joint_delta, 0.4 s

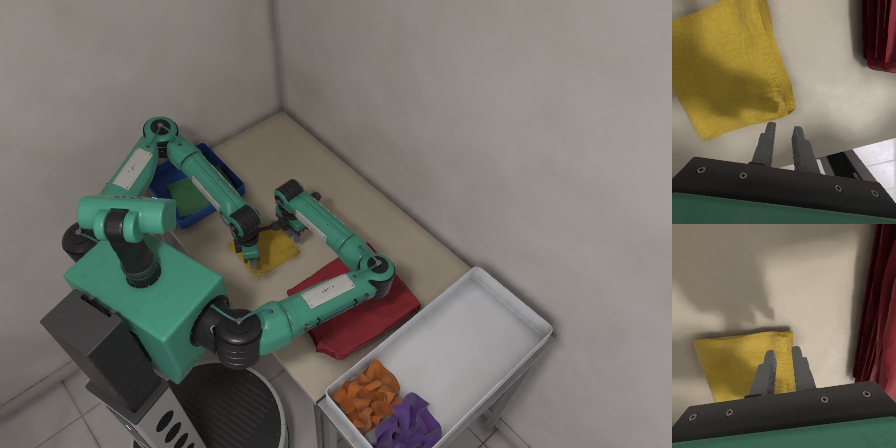R joints 79 26 -85 103 -100 93 91, 543 -57 88, -1 -1 -100, -26 -97 1, 21. L joints 96 17 -107 121 -93 75 -123, 398 0 80, 0 1 -100, -72 -70 0, 22. Torso joints 618. Base. Camera -297 -754 1543, 52 33 -79, 53 -85 0

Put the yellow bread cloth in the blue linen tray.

R501503501503502502499500 L501499502499504501499500 B500500501
